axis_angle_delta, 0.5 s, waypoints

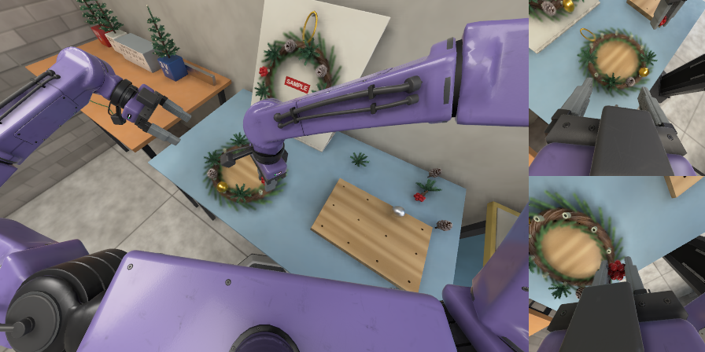R 358 35 140, -1 0 -100, -82 -57 1, 29. L 462 299 206, 2 -71 -71, -100 -3 1, 84. Base. Camera 118 10 569, 51 7 -86, 13 -99 0

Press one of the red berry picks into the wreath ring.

right position: -0.1 -0.2 0.0; rotation: 0.43 -0.90 0.09 0.1; gripper: 2.1
left position: 0.0 -0.2 0.0; rotation: 0.81 -0.57 -0.15 0.1
base: 1.6 0.1 4.4
